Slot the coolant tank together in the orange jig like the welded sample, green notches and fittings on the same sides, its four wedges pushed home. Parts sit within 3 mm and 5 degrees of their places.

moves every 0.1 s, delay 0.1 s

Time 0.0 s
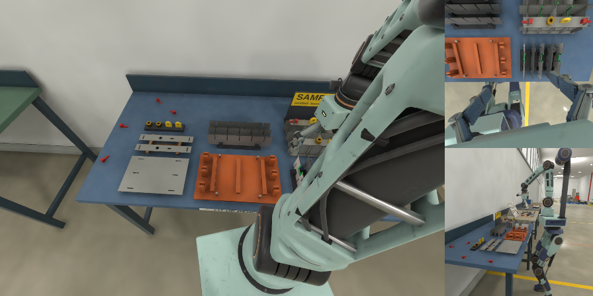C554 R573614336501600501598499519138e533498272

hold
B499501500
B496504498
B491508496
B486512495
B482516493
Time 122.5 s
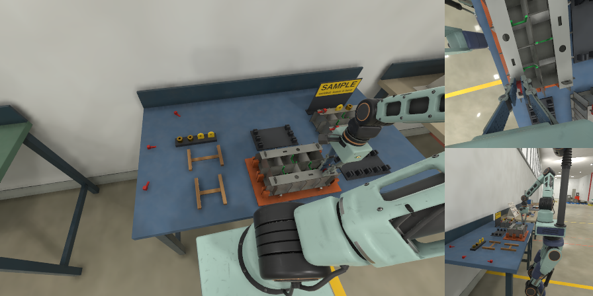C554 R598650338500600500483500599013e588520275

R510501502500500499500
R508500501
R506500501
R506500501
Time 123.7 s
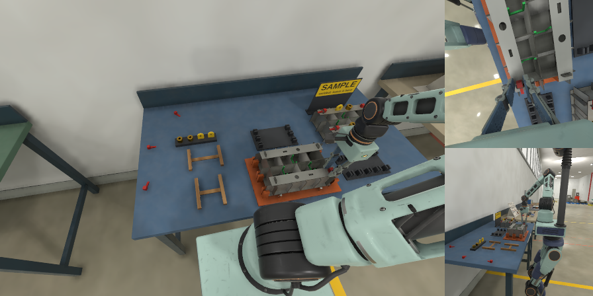C554 R603650339501600500483500599024e590522275

R497481502
R485477509501502501503
R465485522502505503500
R451494532502507505500
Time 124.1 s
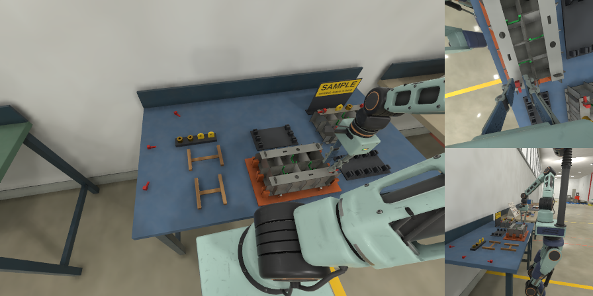C554 R598643342500600502486498599026e586518274

R446499535503508506500e496501523
R444501535503508506500e497503525
R444501535503508506500e495504527
R443501536503508506500e493504529
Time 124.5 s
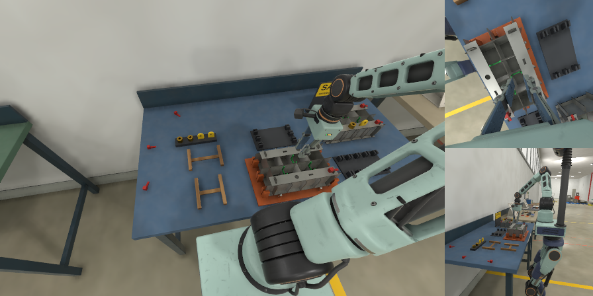C554 R574642358492600506498494600027e583517284

R444501536503508506500
R446502535503508506500
R444505536503508507500
R444508535503507507500
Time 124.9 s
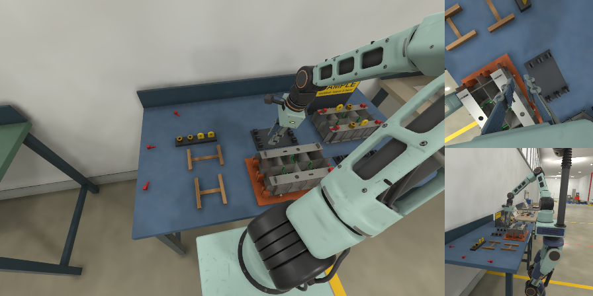C554 R550643373485598511510490599027e579519297

R444510535502507507500
R445512535502508507500
R446513535502507507500
R445512535502507507500
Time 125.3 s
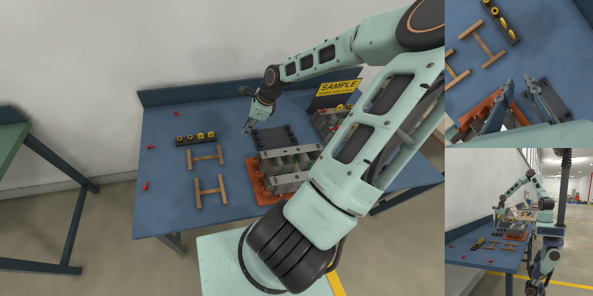C554 R525648389476596516523490597027e573525314

R446512535502507506500
R445512536502508507500
R445512535502508507500
R446512535502508507500
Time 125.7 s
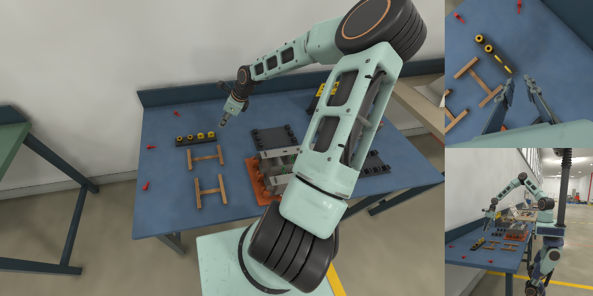C554 R501653404468593520534492594027e563533331

R445512536502507507500
R446513536502507506500
R446513536502508506500e467530525
R445512536502508507500e467532522
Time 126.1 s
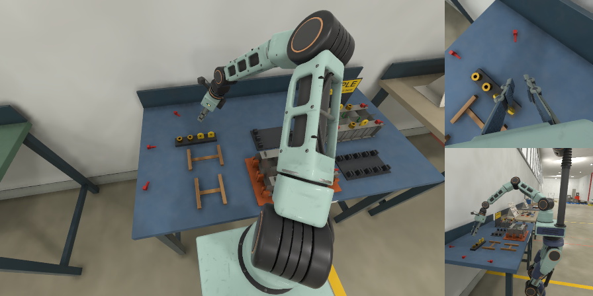C554 R473660422461589525546495589027e545548346

R448512536503507507500
R448512535503507507500
R450511534502508506500
R459511528502506505500
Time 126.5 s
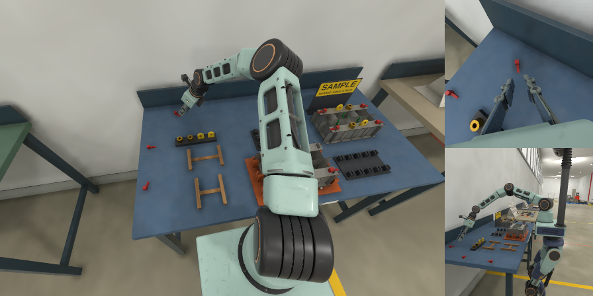C554 R453664435456584530555498584027e532560353

R473511519502504504500
R487509511
R496504506
hold
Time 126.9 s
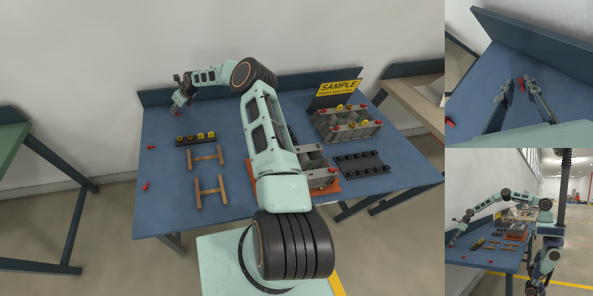C554 R442668442454582533559500581027e521571355

R501500501501501500500
hold
hold
R497506504500502500500
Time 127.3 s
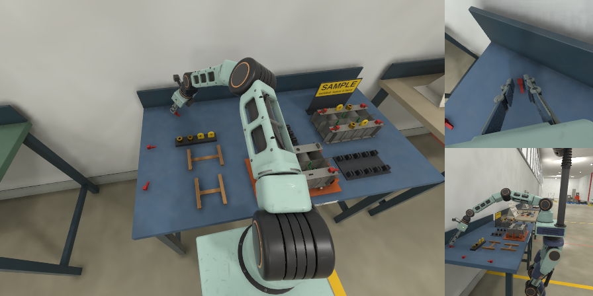C554 R442669442454582535559499580027e521571355

R494513507500504500500
R493515507500503500500
R495512506
R497507504
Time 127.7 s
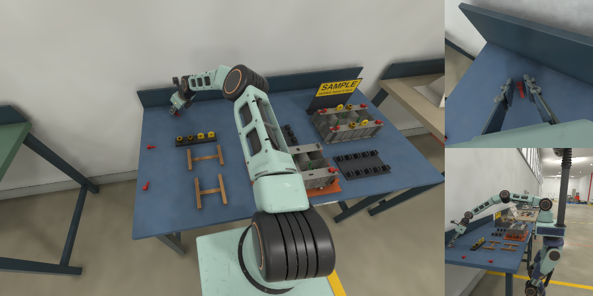C554 R440673445455582536562500578027e517576355

hold
hold
R501500499500501500473
hold
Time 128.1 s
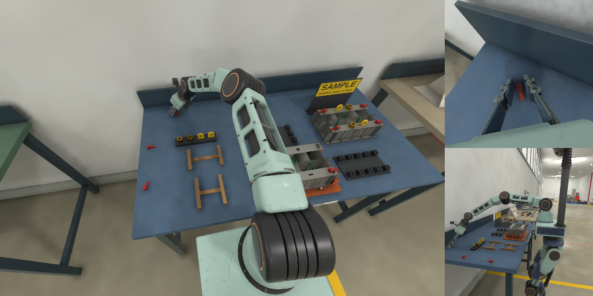C554 R439675445455582536563499578027e515578356

hold
hold
hold
hold
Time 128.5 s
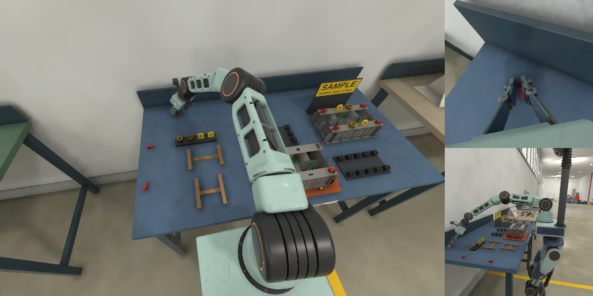C554 R439675445456582537563500578013e515578355

hold
hold
R501487499
R506476496499503500500
R522475484495512498500
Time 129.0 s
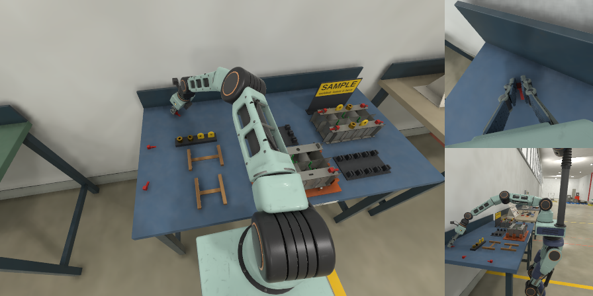C554 R439673445456582537563499577013e516576355

R538481473491520497500
R548484466488525497500
R552487464487527496500
R552488464487528496500
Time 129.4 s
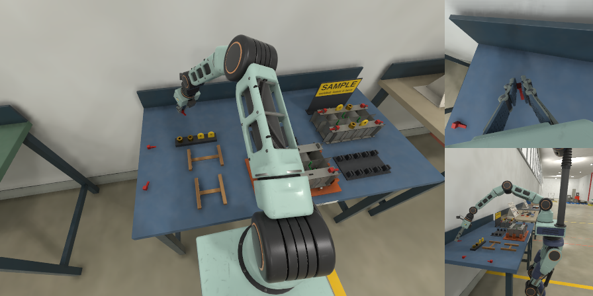C554 R453663435467586538581505558013e517553349

R551488464487528496500
R551488463489528495500
R550488463491528495500
R551488463494529494500
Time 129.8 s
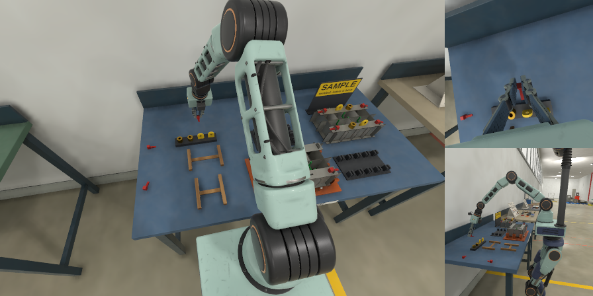C554 R475658419486593533598508519013e514534338

R551488464497530494500
R550488464498530494500
R550488464497530493500e486482475
R552488463497530493500
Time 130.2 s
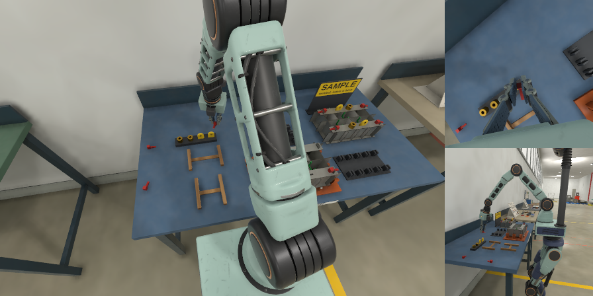C554 R497653403506595529597502475013e507522324

R551488464499529493500
R551488463501530492500
R551487463504530491500
R551487463505529491500
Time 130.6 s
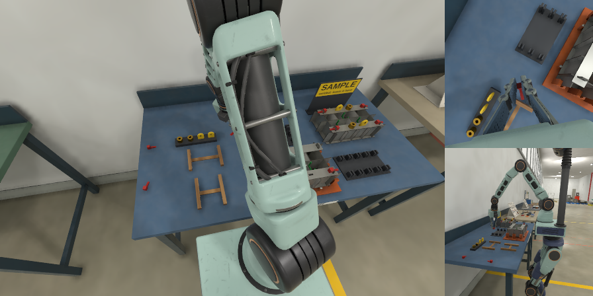C554 R519648387525594521577494436013e503516314

R551488463506528491500
R552491463507528490500
R549495465508527490500
R541501471508522490500
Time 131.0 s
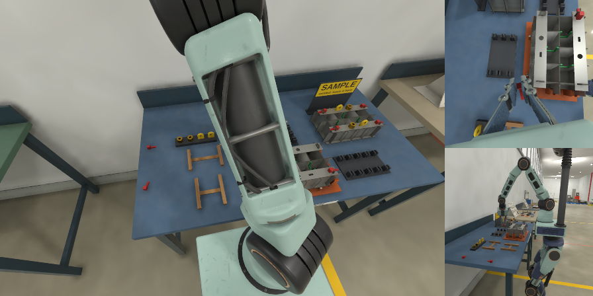C554 R541643371544589515542495410013e496513306

R531508478507516492500
R517514488504509495500
R506516496
R501511500
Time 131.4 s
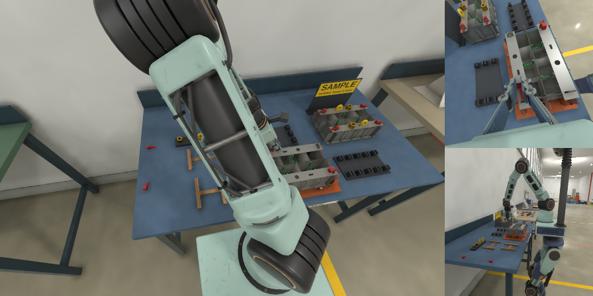C554 R555646361556582511518501402013e486520307

R500504500
hold
hold
hold
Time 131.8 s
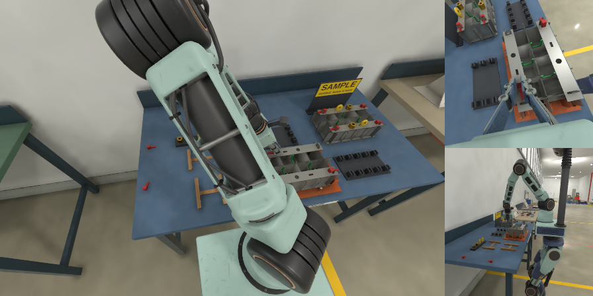C554 R555649361556582511518501402013e484522310

R498501500
R496503499
R494503499
R493502499
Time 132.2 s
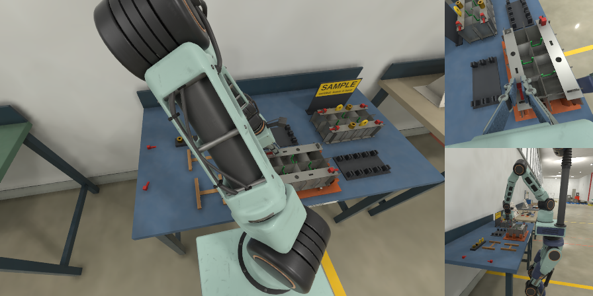C554 R554650360556582511518501402013e484522309

R493501498
R493501498
R492501498
R491501499
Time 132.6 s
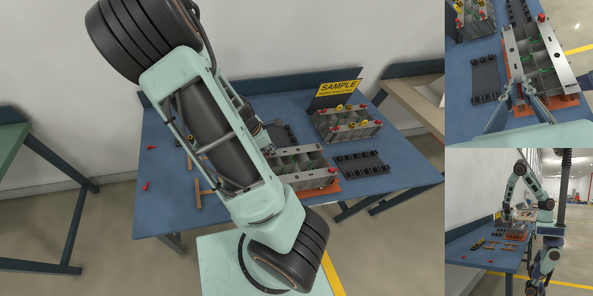C554 R551650360556582511518501402013e482523308

R492501499
R493501499
R494501499
R495501499
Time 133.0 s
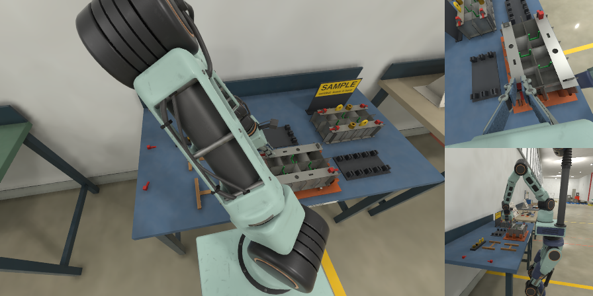C554 R547650359556582511518501402013e481523307

R497501500
hold
R498501500499499501500
hold
